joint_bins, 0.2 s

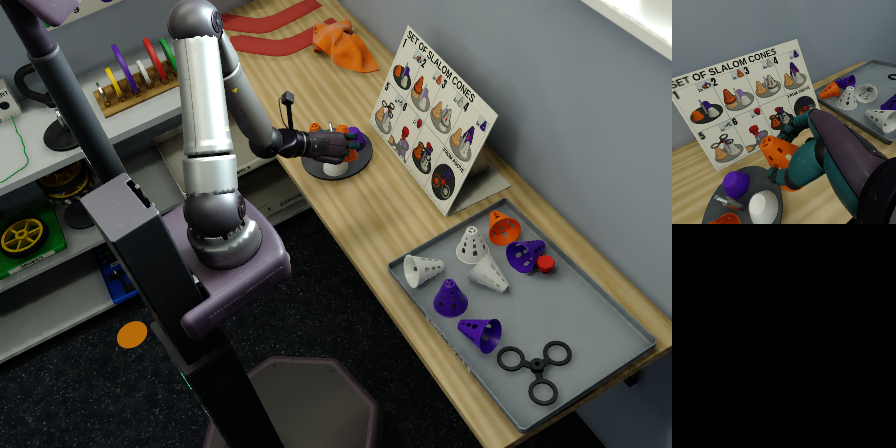R joints -50 43 -11 131 55 -47 59, 471 172 179, 60 41 -69, 56 -83 0, 44, tips 15 13 124, 24 69 125, 6 75 125, -10 41 61, -22 40 55. Torso joints 782. Base. Camera -191 -992 1434, 29 58 -76, 79 -60 -16

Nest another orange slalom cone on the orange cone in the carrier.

111 140 138 107 183 110 120 76 128 128 128 128 128 128 128 128 128 128 128 128 128 128 128 128 128 128 128
